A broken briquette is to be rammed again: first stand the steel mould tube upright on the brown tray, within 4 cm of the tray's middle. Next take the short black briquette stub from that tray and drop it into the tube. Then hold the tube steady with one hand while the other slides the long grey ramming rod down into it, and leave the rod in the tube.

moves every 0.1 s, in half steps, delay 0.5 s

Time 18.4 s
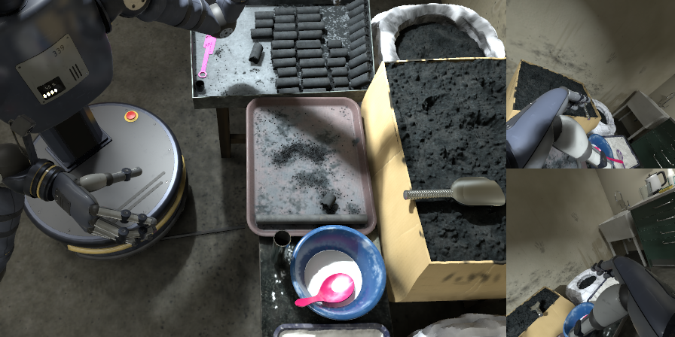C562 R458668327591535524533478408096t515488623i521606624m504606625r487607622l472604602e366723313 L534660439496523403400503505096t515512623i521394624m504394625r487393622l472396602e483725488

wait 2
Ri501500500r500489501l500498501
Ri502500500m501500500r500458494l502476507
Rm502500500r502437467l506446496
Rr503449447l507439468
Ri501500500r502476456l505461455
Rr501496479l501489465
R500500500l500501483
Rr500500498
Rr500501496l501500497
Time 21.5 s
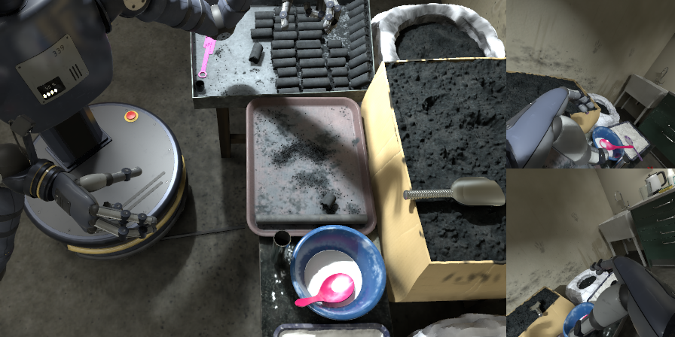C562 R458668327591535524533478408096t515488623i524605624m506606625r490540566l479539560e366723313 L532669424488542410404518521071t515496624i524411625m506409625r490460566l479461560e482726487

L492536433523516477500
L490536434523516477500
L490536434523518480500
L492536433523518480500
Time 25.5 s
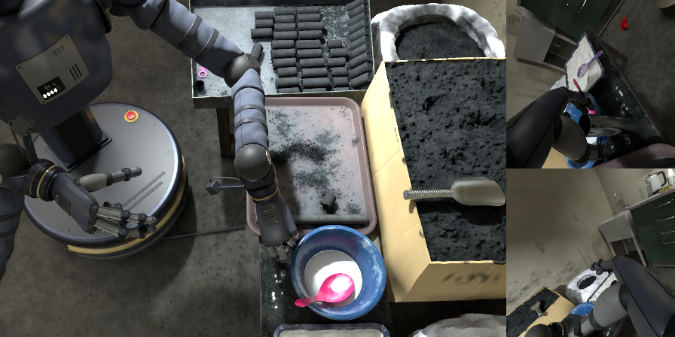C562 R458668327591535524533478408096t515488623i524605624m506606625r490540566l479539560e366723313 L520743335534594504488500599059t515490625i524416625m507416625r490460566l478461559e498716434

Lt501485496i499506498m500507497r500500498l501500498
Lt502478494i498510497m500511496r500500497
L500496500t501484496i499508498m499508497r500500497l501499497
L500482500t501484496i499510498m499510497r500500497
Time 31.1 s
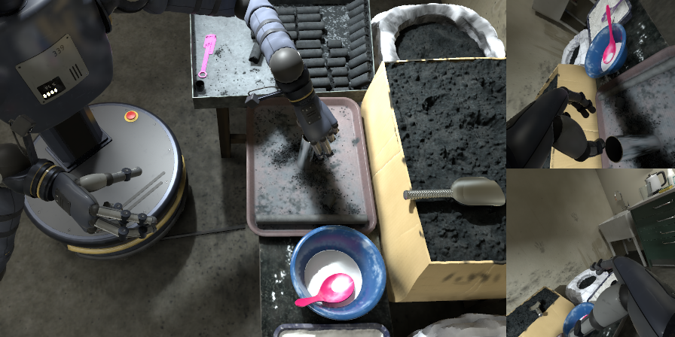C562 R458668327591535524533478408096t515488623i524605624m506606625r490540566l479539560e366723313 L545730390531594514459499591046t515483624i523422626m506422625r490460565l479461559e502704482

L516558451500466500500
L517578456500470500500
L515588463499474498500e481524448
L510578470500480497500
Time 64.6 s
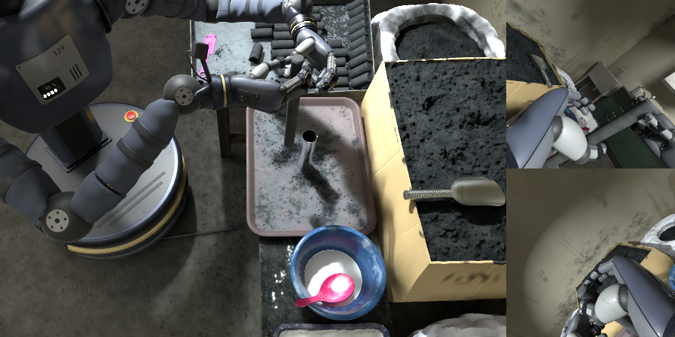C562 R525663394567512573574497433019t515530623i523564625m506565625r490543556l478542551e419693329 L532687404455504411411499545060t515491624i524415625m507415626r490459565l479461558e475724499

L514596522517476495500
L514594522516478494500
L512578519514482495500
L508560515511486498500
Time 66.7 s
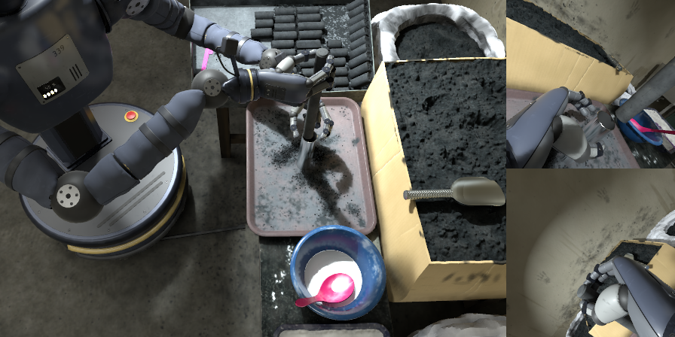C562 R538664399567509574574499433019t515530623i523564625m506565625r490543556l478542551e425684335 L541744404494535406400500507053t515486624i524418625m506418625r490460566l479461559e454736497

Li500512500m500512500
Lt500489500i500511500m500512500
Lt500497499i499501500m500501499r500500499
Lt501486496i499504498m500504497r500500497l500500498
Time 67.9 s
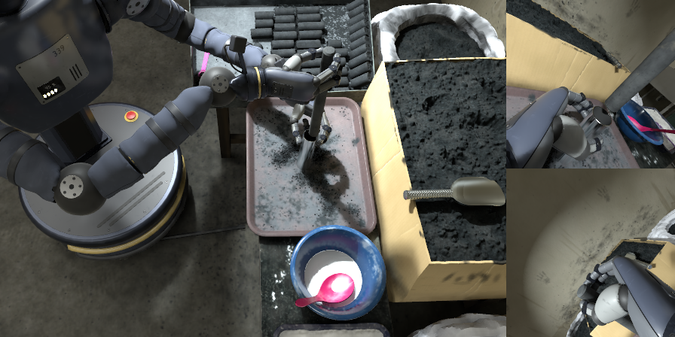C562 R540665400567509574574499433019t515530623i523564625m506565625r490543556l478542551e427681337 L541745402494535406400500507034t515477624i523428625m507427625r490460563l479461557e454737494

hold
hold
R498504501501500502500 Lr499499499l500499499
R498510501e500494497
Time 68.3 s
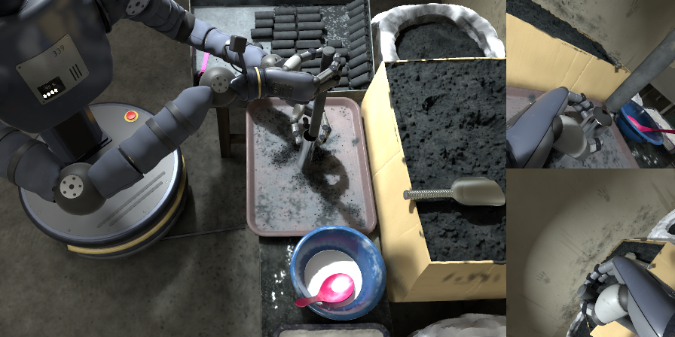C562 R540665400567509574574499433019t515530623i523564625m506565625r490543556l478542551e427681337 L541745402494535406400500507034t515478624i524429625m506428625r491460560l479461554e454737494

R498514501501500502500e498492494
R497518500e498496494 Lr500499499l500499499
R497520500e499500496
R500522500e497504497
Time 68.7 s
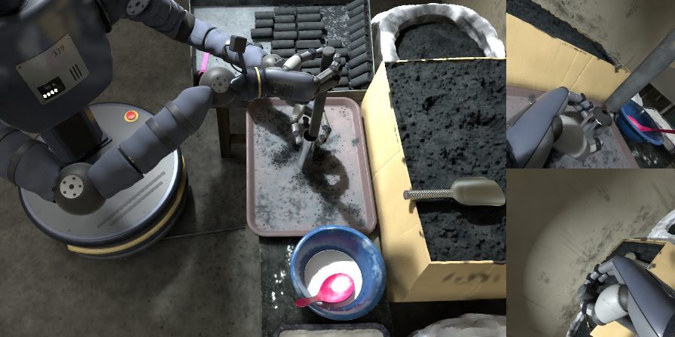C562 R540665400567509574574500433019t515530623i523564625m506565625r490543556l478542551e427681337 L541745402494535406400500507034t515478624i523429625m506428625r491459557l479461552e454737494

R500526500e499504498
R500534500e497514500
R499540498e496526501
R499544498
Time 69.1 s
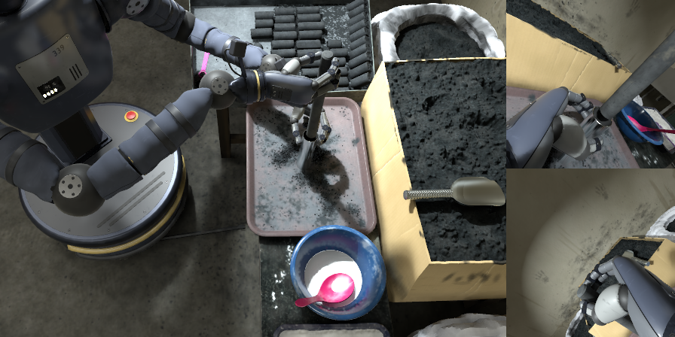C562 R540668401567509574574501433019t515530623i523564625m506565625r490543556l478542551e426681337 L541745402494535406400500507034t515478624i523429625m506428625r490458556l479459551e454737494

R500546500
R500548500
R498546501
R498546501e492530507
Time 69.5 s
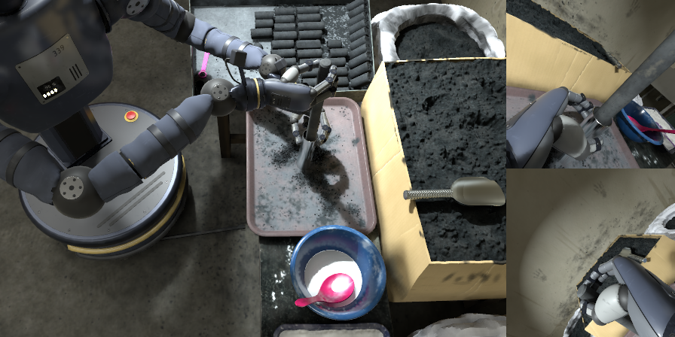C562 R540675401567509574574501433019t515530623i523564625m506565625r490543556l478542551e426682336 L541745402494535406400500507034t515478624i523429625m507428625r490458556l478459551e454737494

R500546500
R500544500
R499538498
R497528500
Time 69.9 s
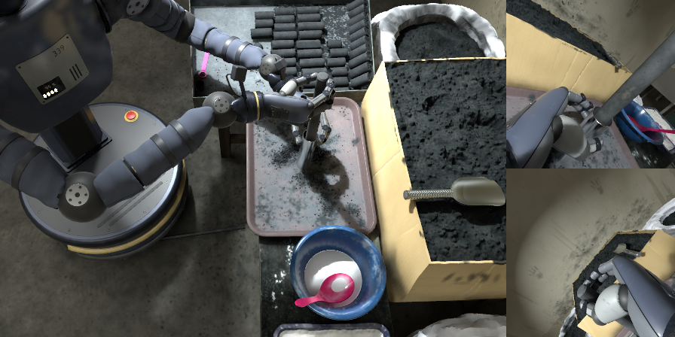C562 R540685401567509574574501433019t515530623i523564625m506565625r490543556l478542551e425690338 L541745402494535406400500507034t515478624i523429625m507428625r490458556l478459551e454737494

R500514500
R500504500
hold
hold
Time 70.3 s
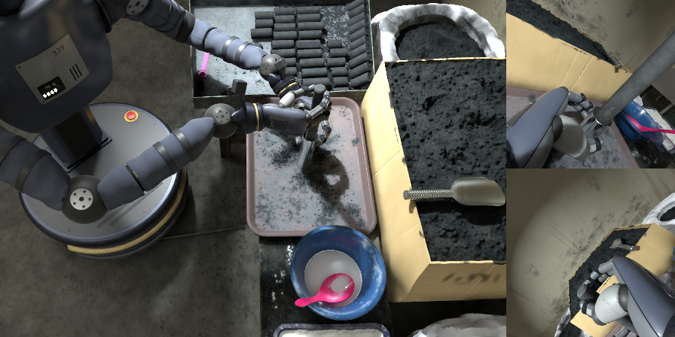C562 R540695401567509574574501433019t515530623i523564625m506565625r490543556l478542551e423698340 L541745402494535406400500507034t515478624i523429625m507428625r490458556l478459551e454737494

hold
Rt501516495i499491498m500491497
Rt500506499i500497499m500497499
Rt500499500i500501500m500501500
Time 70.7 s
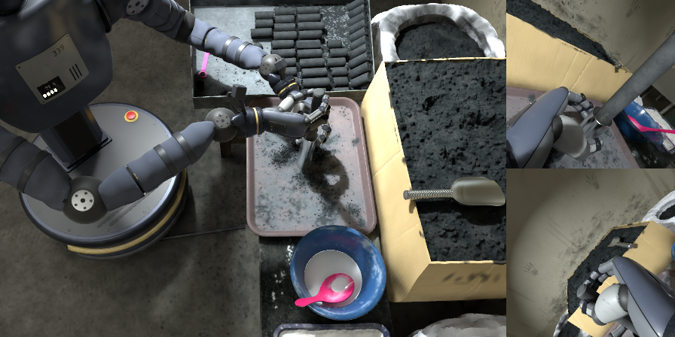C562 R540697401567509574574501433019t515530624i523564625m506565625r490543556l478542551e422701341 L541745402494535406400500507034t515478624i523429625m507428625r490458556l478459551e454737494

Rt500498500i500502500m500502500
R500500500t500497500i500503500m500503500
Rt500496500i500504500m500504500
Rt500489500i500511500m500510500r500498504l500498504
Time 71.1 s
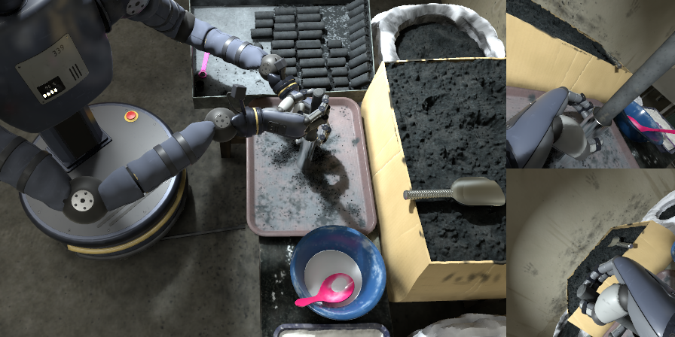C562 R540697401567509574574501433019t515530624i524564625m506565625r490543556l478542551e422701341 L541745402494535406400500507034t515478624i523429625m507428625r490458556l478459551e454737494

Rl500499503
Rr500498507l501498506
Rr500500504l500500503
R499498498t500497500i500503500m500503500r500500504l500500503 Lt501481495i500509498m499510497l500499500
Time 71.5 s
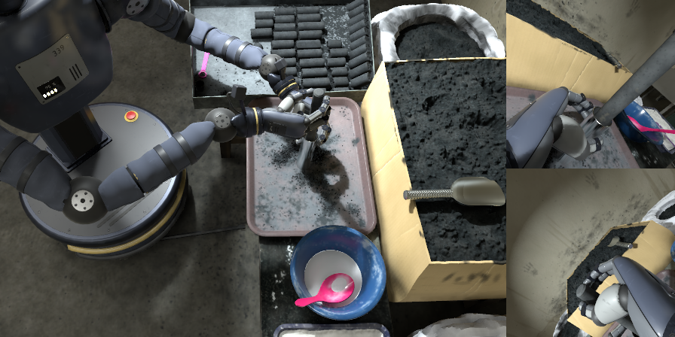C562 R540698401567509574574501433025t515527624i524567625m506567625r490543556l478542551e422701341 L541745402494535406400500507034t515478624i523429625m507428625r490458556l478459551e454737494

R491498489t500493500i500507500m500508500l500500502 Lt500493499i500503499m500503499l500499500
R482498479m500507500r500500502 Lt500501500i500499500m500499500l500501500
R472496468r500500502e479496458 Lt500502500i499498500m500498500l500501500
R463494464l501500501 Lt500503500i500497500m500497500
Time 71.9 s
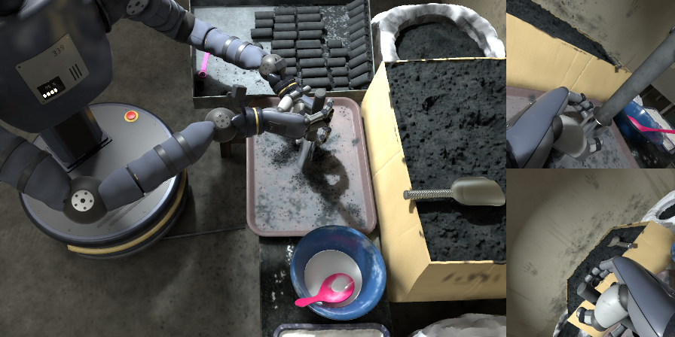C562 R540698401567509574574501433045t515517624i524577625m506577625r490541561l478540556e422701341 L541745402494535406400500507034t515478624i523429625m507428625r490458556l478459551e454737494

R455492457r500499501 Lt500503500i500496500m500496500
R450488456r500499501 L498498501t500512500i500488500m500489500r500500503l500500503
R445484458l500499501 L501494513t500514500i500486500m500487500r500501504l501501503
R442484461e450518456 L501490526r500502507l501501506
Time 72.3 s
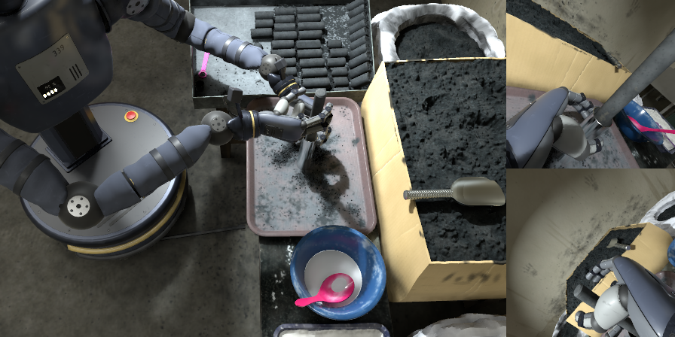C562 R537697398567509573574501432058t515511624i524583625m506584625r490541564l478540558e421701338 L541745402494535406400500507037t515480624i524427625m506426625r490458556l478459551e454737494

R440484459e446524460 L502486541i500495500r500501504l501500504
R440484459e447512458 L504480553m500498500r500500504l500500503
R450484467e457498463 L503470558r500500502l500500502
R463488476 L505462560r500500502
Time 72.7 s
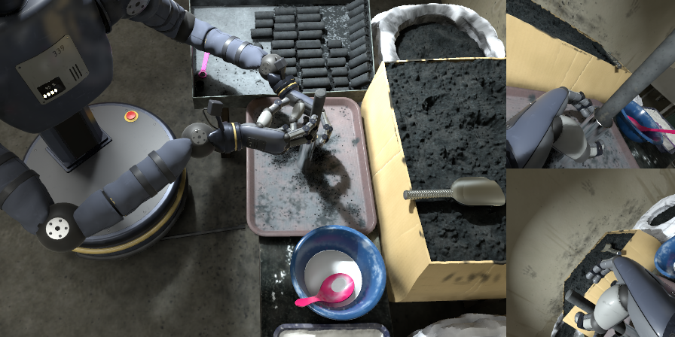C562 R527695388567509573574501432059t515510624i524584625m506584625r490540566l479540559e413701327 L541745402494534406400500507053t515487624i523419625m506419625r490458558l478459552e454737494

R481494487 L505448560r500500502
L503438555r500500502l500500501
L503444546r500501501
L502458533
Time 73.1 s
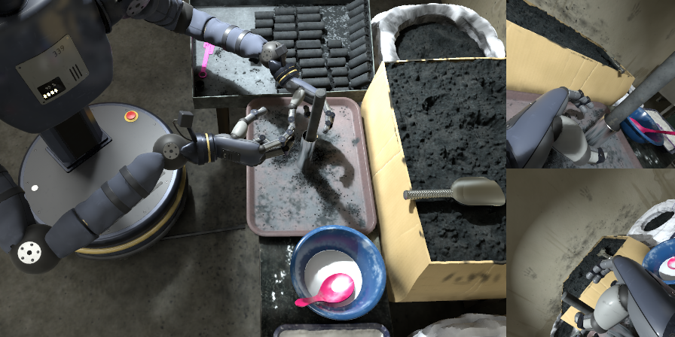C562 R515692380567509573574501432059t515510624i524584625m506584625r490540566l479539560e402704317 L542741412494535406400500506069t515496624i523411625m506411625r490459563l478460557e453734500

L503476519l501501501
hold
hold
hold
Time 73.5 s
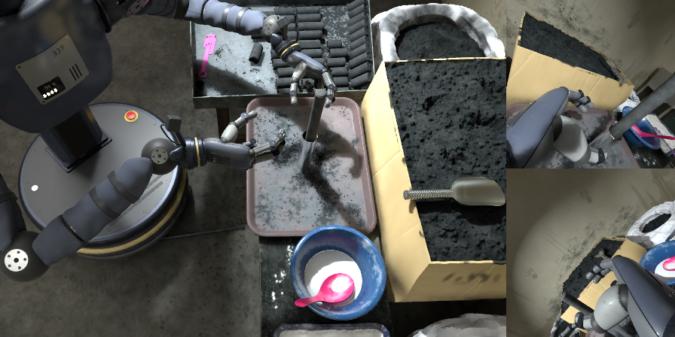C562 R511691378567509574574501433059t515510624i524584625m506584625r490540566l479539560e398704313 L543730424494535406400500506070t515496624i523411625m506411625r490459566l478460559e452728508

hold
hold
hold
hold
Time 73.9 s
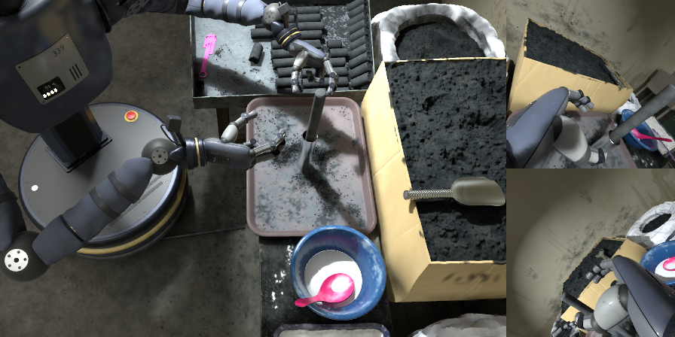C562 R511691378567509574574501433059t515510624i524584625m506584625r490540566l479539560e398704313 L543725428494535406400500507070t515496624i523411625m506411625r490460566l479461560e452726510

hold
hold
hold
hold
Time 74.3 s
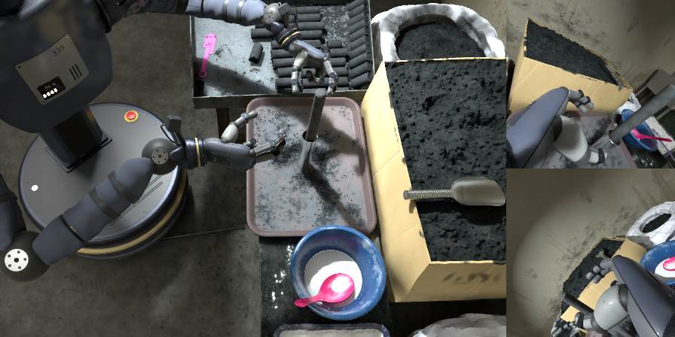C562 R511691378567509574574501433059t515510624i524584625m506584625r490540566l479539560e398704313 L543725428494535406400500507070t515496624i523411625m506411625r490460566l479461560e452726510

hold
hold
hold
hold
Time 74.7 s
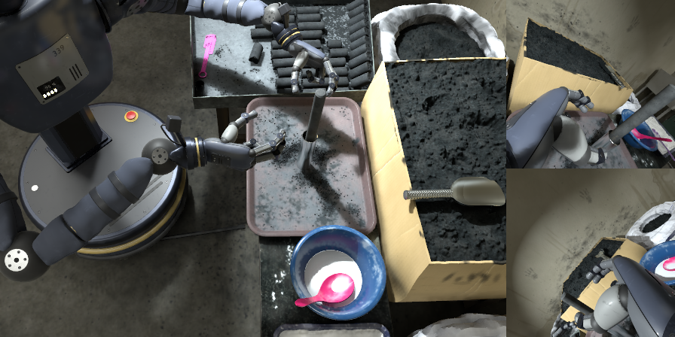C562 R511691378567509574574501433059t515510624i524584625m506584625r490540566l479539560e398704313 L543726428494535406400500507070t515496624i523411625m506411625r490460566l479461560e452726510

done
